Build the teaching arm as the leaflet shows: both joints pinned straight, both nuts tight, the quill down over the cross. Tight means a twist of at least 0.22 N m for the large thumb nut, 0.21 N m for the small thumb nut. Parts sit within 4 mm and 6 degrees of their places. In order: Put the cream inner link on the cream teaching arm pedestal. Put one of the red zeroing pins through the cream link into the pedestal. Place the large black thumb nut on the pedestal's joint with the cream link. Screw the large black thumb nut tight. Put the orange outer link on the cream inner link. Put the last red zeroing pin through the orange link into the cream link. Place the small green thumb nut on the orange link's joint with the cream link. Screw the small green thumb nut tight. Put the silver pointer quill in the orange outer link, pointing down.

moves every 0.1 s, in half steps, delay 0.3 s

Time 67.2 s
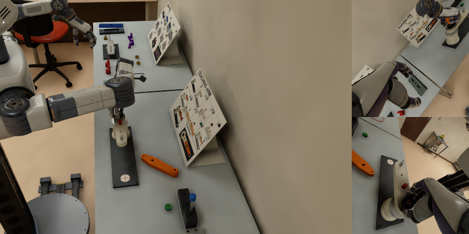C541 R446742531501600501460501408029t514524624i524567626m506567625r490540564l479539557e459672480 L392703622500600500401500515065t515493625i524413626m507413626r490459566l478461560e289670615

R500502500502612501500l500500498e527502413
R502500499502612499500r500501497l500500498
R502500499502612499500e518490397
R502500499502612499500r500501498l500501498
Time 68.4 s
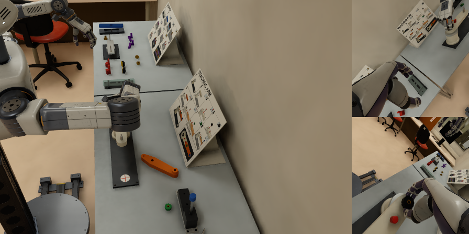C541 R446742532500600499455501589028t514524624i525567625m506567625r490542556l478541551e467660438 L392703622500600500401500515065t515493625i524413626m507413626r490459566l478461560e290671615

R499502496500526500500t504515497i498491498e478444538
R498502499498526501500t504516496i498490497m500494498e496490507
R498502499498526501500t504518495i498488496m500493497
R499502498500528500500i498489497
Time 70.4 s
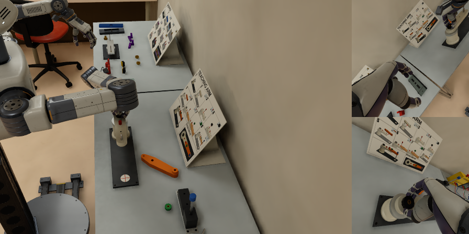C541 R447742532500600501597500476028t514524624i523567626m506567625r490543556l478542551e463668471 L392703622500600500401500515065t515493625i524413626m507413626r490459566l478461560e290671615

R500498500t500499500i500501500m500501500
R500494500t500497500i499503500m500503500
R500488500500498500500t500496500i499504500m500504500
R500490500500462500500t501494500i500509500m500507500r500499504l500499503e507474475
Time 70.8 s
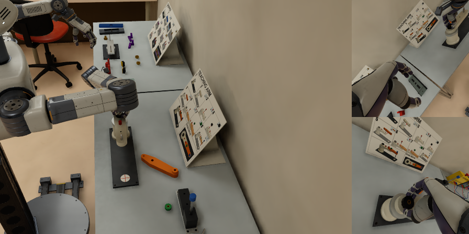C541 R447742532499600501597501475030t514523624i524568626m506568625r490543556l478542551e463668471 L392703622500600500401500515065t515493625i524413626m507413626r490459566l478461560e290671615

R502496499500418500500t501496500i500506500r500499503e513462444
R501500498500394500500t501498500r500498506l501498506
R501500496500388500500r500499504e516472404
R501498498500388500500r500500504l500500503
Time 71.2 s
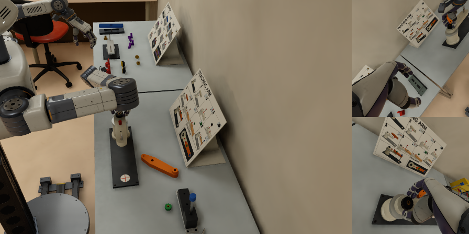C541 R447740533499600501600501495042t514518624i523575626m506574625r490542558l478541552e463666469 L392703622500600500401500515065t515493625i524413626m507413626r490459566l478461560e290671615

R500500500500388500500t500501500r500500503l500500502e505474403
R500500500500392500500l500500502
R500498500501398502500r500500502e491454448
R500498500502418501500r500500502
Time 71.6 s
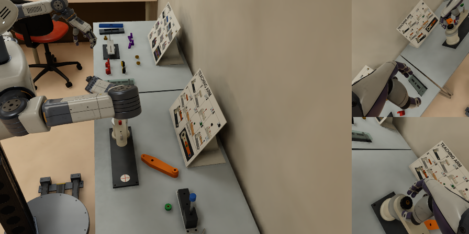C541 R446740532499600499572501570045t515517624i523576626m506576625r490541563l478540557e467659450 L392703622500600500401500515065t515493625i524413626m507413626r490459566l478461560e290670615

R503498503502444501500e486448508
R501500502501464502500
R501498502501470502500
R500500500501470502500
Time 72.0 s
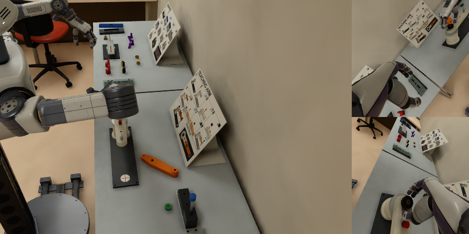C541 R446740532500600499512501599044t515518624i523576626m506576625r490541566l478539559e465650440 L392703622500600500401500515065t515493625i524413626m507413626r490459566l478461560e290671615

R502500501502472499500e491478519
R503498503501472498500e515534479
R500500500500470500500
R501502498498456501500
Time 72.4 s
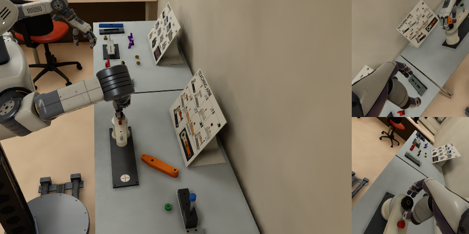C541 R446740532499600499491501600044t515518624i523576626m506576625r490541566l478539559e461639446 L392703622500600500401500515065t515493625i524413626m507413626r490459566l478461560e290671615

R501502498500442500500
R500500500500436500500
R498500501500424500500e509570516
R498500501500406500500e505558546
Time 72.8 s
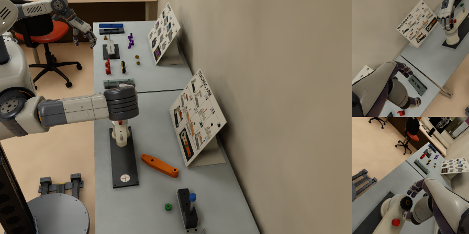C541 R446740532500600499462501592044t515518624i523576626m506576625r490541566l478539559e466652440 L392703622500600500401500515065t515493625i524413626m507413626r490459566l478461560e290671615

R498502501500392500500e500544573
R498502501500388500500
R499500502500388500500e488514601
R501500502499386498500
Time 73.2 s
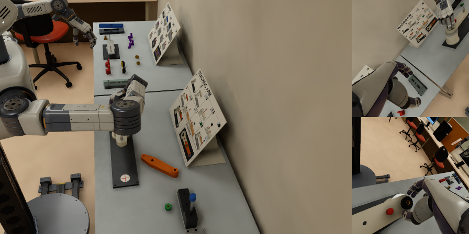C541 R446740532501600499415501553044t515518624i523576626m506576625r490541566l478539559e468669442 L392703622500600500401500515065t515493625i524413626m507413626r490459566l478461560e289670615

R500502500498388499500e475496599
R498502501498388499500
R500500500499386496500e471486579
R502502499499388496500
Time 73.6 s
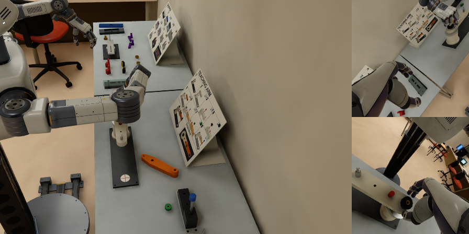C541 R446740531500600501404500472044t515518624i523576626m506576625r490541566l478539559e466673462 L392703622500600500401500515065t515493625i524413626m507413626r490459566l478461560e290671615

R502500499499412496500e480482545
R502500499499458496500
hold
R502502499
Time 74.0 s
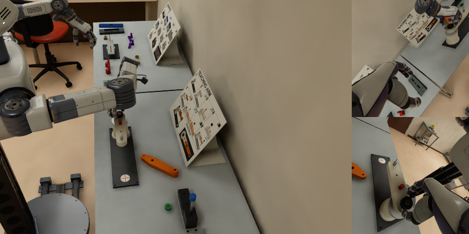C541 R446740531499600501454500411044t515518624i523576626m506576625r490541566l478539559e460672478 L392703622500600500401500515065t515493625i524413626m507413626r490459566l478461560e290671615

hold
hold
R500506500t500505500i501494499m500496500
R500512500
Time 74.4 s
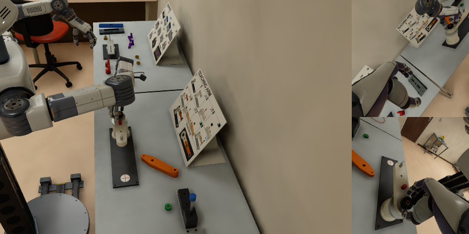C541 R446740531500600501464501407044t515518624i523576626m506576625r490541566l478539559e459670480 L392703622500600500401500515065t515493625i524413626m507413626r490459566l478461560e290670615

R500510500i500495500m500496500
Rt500504500i500496500m501496500
Ri500496500m501496500
Rt500499500i500495500m500496500
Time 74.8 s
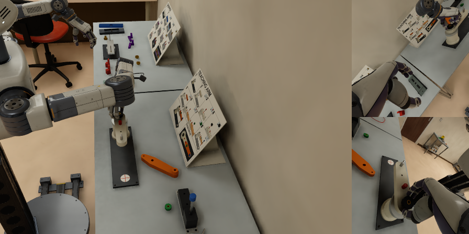C541 R446741531501600501464501407036t515521624i524572625m506573625r490541566l478539559e458671481 L392703622500600500401500515065t515493625i524413626m507413626r490459566l478461560e289670615

Rt500501500i499500500m499500500
R500500500500506500500t501508498i499498499m500498499r500500499l501500499
R501502502500546500500t501516496i499495498m500495498r500500497l501500497
R501502502500588500500t501518496i499492498m500493498e518516461
R500502500501608502500r500500497l501500497
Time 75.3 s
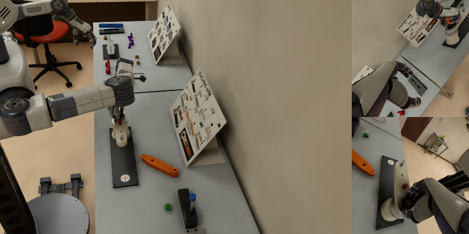C541 R446742531501600501464501407032t515522624i524568626m506569625r490541566l478539559e458671481 L392703622500600500401500515065t515493625i524413626m507413626r490459566l478461560e289670615

R500500500502612501500i499491498m500493498r500500497e528506425
R499500498500612500500r500500497l500500498
R500502500500610500500t503516496r500500497l500500498e524498403
R500502500502610499500r500500497l500500498
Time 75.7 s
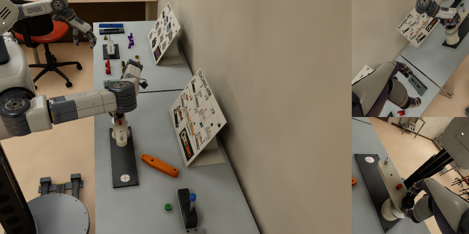C541 R446742532501600500428501431029t514525624i524569625m506568625r490541564l479539557e462674473 L392703622500600500401500515065t515493625i524413626m507413626r490459566l478461560e290671615

R500500500502612499500e515484400
R500500500502612501500r500501497l500501498
R500502500502608501500e501458423
R500500500500590500500e495434456
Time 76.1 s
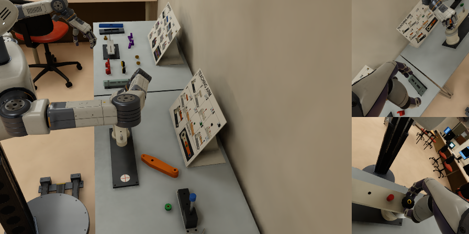C541 R446742532501600499402502517028t514525624i524568625m506568625r490540559l479540553e467674454 L392703622500600500401500515065t515493625i524413626m507413626r490459566l478461560e290671615

R501500502500572500500r499501499l500501499e491418490
R501502502500564500500
R499500502502554499500
R499500502502536499500r500502499
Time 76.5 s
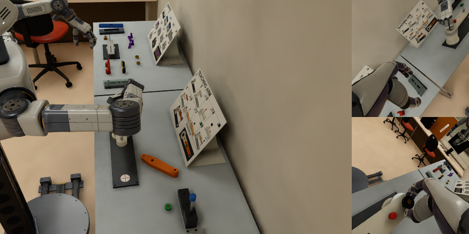C541 R446742532500600499436501577028t514525624i524568625m506568625r490541557l479540552e468664439 L392703622500600500401500515065t515493625i524413626m507413626r490459566l478461560e290671615

R499500502500520500500
R499502504500516500500
R499502502500516500500
R498502499498514501500e468444553
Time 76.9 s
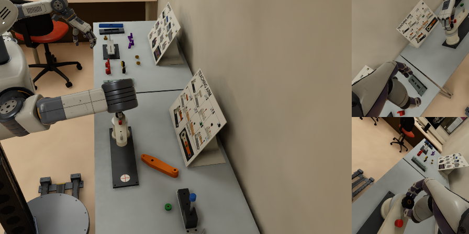C541 R446742532500600499475501597028t514524624i524568625m506567625r490542556l478541551e464646444 L392703622500600500401500515065t515493625i524413626m507413626r490459566l478461560e290671615

R497502497496512501500e494492508
R500500500498516501500t506517496e516524475
R501500502502518499500e523538464
R501500502501516498500
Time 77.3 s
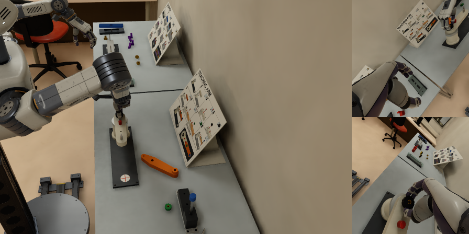C541 R446742532500600500487500599028t514524624i524567625m506568625r490543556l478541551e457633454 L393703622500600500401500515065t515493625i524413626m507413626r490459566l478461560e290671615

R501500502499516498500e520542469
R499500502500516500500
R501500502500516500500
R501500502500516500500
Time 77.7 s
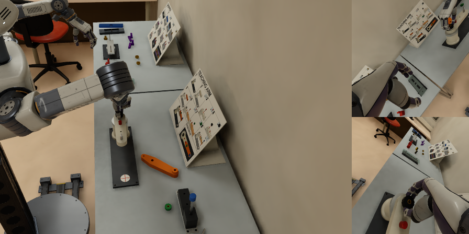C541 R446742532499600500499500600028t515525624i524568625m506568625r490543556l478541551e461638449 L393703622500600500401500515065t515493625i524413626m507413626r490459566l478461560e290671615

R499502502500522500500
R498502501498552499500
R500502500500584500500e516564504
R500502500502602499500
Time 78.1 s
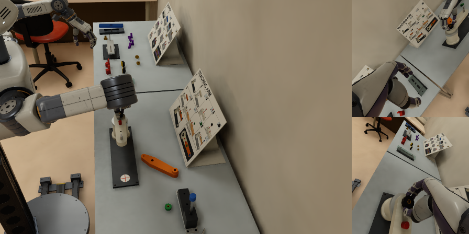C541 R446742532499600499511501599028t516525624i524568625m506568625r490543556l478541551e464645444 L393703622500600500401500515065t515493625i524413626m507413626r490459566l478461560e289670615

R500500500499610498500e503538574
R501502502498612499500e495528597
R501502502498614499500
R500500500499614498500e481536599
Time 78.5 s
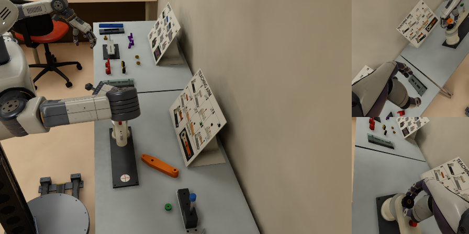C541 R446742532499600500560501580028t516525624i524568625m506568625r490543556l478541551e467657445 L392703622500600500401500515065t515493625i524413626m507413626r490459566l478461560e290671615

R500502500498610501500e476522590
R498500501498576501500
R500500500498532499500t502516496
hold
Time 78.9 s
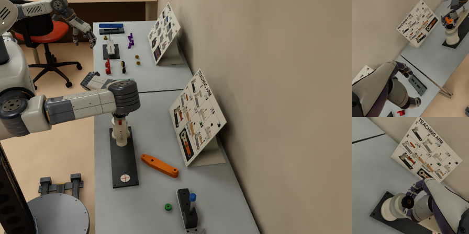C541 R447742532499600501600501509028t516525624i524568625m506567625r490543556l478541551e464664464 L392703622500600500401500515065t515493625i524413626m507413626r490459566l478461560e290671615

hold
Rt502514496i498492498m500495498
R501498502t501506499i499497499m500498499
R500492500t500499500i500501500m500501500
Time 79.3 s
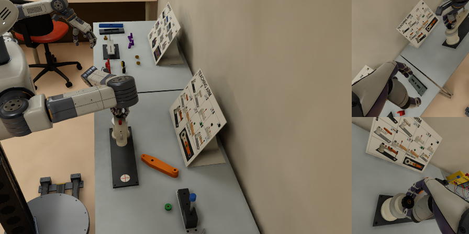C541 R447742532500600501597501475028t516525624i524568625m506568625r490543556l478541551e462665472 L392703622500600500401500515065t515493625i524413626m507413626r490459566l478461560e290671615

R500488500500492500500t500497500i500503500m500503500
R502490501500454500500t500496500i500504500m500504500e508474471
R502496501500414500500t500494500i500506500m500507500r500498504l500500502e516464439
R499500498500394500500t500496500l500499503
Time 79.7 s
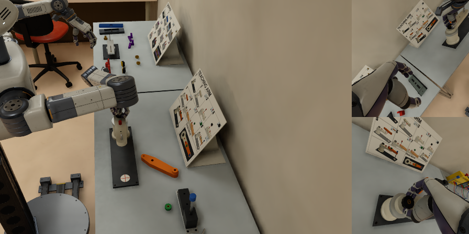C541 R447742532499600500597501475030t515524624i524569625m506569625r490543556l478541551e462665472 L392703622500600500401500515065t515493625i524413626m507413626r490459566l478461560e290671615

R499500498500388500500r500498507l501498506e516472404
R500500500501386502500r500500504l500499504
R500500500501388502500r500500503l500500503e505474403
R500500500502388499500r500500502l500500502e496462428
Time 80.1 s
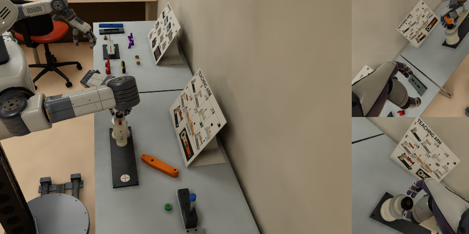C541 R447741532499600500596501528043t515518624i524575625m506575625r490542559l478541553e465660461 L392703622500600500401500515065t515493625i524413626m507413626r490459566l478461560e290671615

R500500500502394501500r500500502
R498500501502424501500r500500502l501500502
R501498502502458501500
R501500502501476502500r500499501
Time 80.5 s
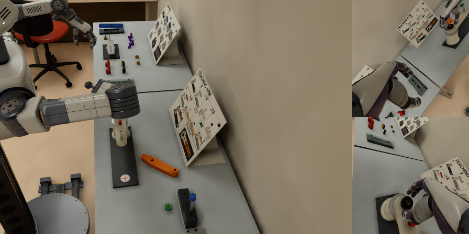C541 R446741532500600498544501590044t515517624i524576625m506576625r490541563l478540557e466653443 L392703622500600500401500515065t515493625i524413626m507413626r490459566l478461560e290671615

R501500502500480500500r500499501l500499501
R500500500500480500500e479452535
R499500498500478500500e476452538
R500498500500478500500e483470528
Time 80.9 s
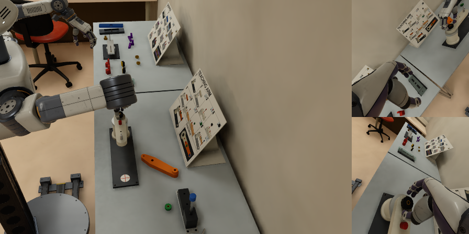C541 R446741532500600499505501600044t515517624i524576625m506576625r490541566l479540559e463643444 L392703622500600500401500515065t515493625i524413626m507413626r490459566l478461560e290671615

R499498504500480500500
R503500503500480500500e532566451
R501502496500480500500
R503500495500472500500e527586449
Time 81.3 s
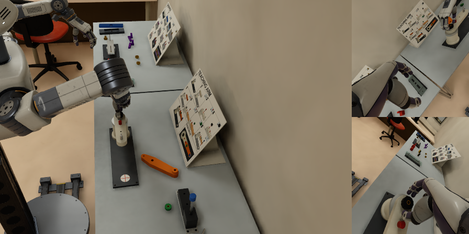C541 R446741532500600499491501600044t515517624i524576625m506576625r490540566l478539560e459635450 L392703622500600500401500515065t515493625i524413626m507413626r490459566l478461560e290671615

R498500501500454500500
R500502500500440500500
R500500500500432500500
R500500500500416500500e506564529
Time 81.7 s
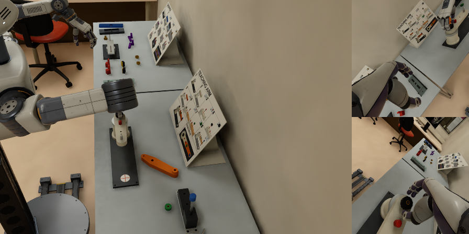C541 R446740532500600499472501596044t515517624i524576625m506576625r490540566l478539560e465650441 L393703622500600500401500515065t515493625i524413626m507413626r490459566l478461560e290671615

R501502502500398500500
R499502502500390500500e498536586
R496500501500388500500
R498498501500388500500e485508600
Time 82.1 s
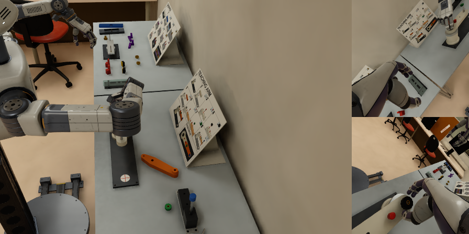C541 R446740532501600499429501570044t515517624i524576625m506576625r490540566l478539560e468668440 L392703622500600500401500515065t515493625i524413626m507413626r490459566l478461560e290671615

R500502500498388499500
R500500500497388497500e473494600
R500500500499388496500
R500500500499388498500e473482570
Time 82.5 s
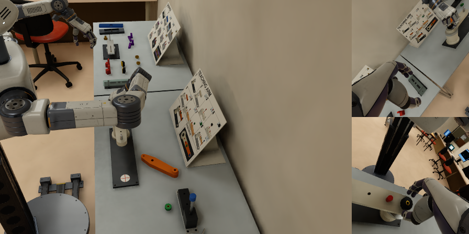C541 R445740531500600501400500495044t515517624i524576625m506576625r490540566l478539560e466674459 L392703622500600500401500515065t515493625i524413626m507413626r490459566l478461560e290671615

R501502498499392498500
R502500499499428496500
hold
R504500499499494496500
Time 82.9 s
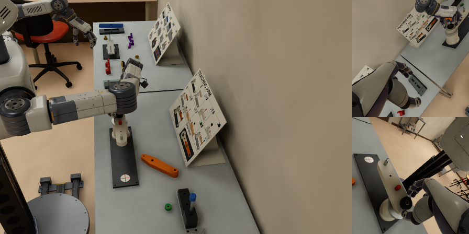C541 R446740531499600501436500423044t515517624i524576625m506576625r490540566l478539560e461673476 L392703622500600500401500515065t515493625i524413626m507413626r490459566l478461560e290671615

hold
R500502500t500505500i499495500m500496500
R499506502
R501512502i500495500m500496500
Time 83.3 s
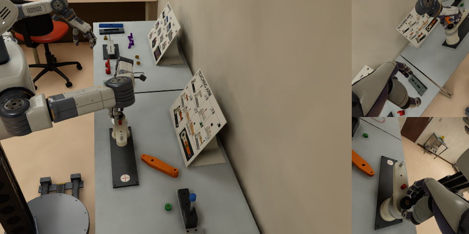C541 R446740531500600501464501407044t515517624i524576625m506576625r490540566l478539560e459672480 L392703622500600500401500515065t515493625i524413626m507413626r490459566l478461560e290671615

Rt500504500i500496500m500496500
R502504499i500496500m500496500
Rt499500500i500498500m500496500
Rt500498500i500501500m500496500
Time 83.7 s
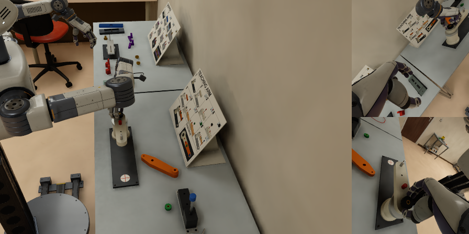C541 R446742531501600500464501407035t515522624i523571625m506573625r490540566l478539560e459672480 L392703622500600500401500515065t515493625i524413626m507413626r490459566l478461560e290671615

Rt500499500i500501500m500496500
R500502500500506500500t500504500i500498500m500499500
R501502502500542500500t501510498i499494499m500497499r500500497l501501498e507502488
R502500501500586500500i500495499m500498499
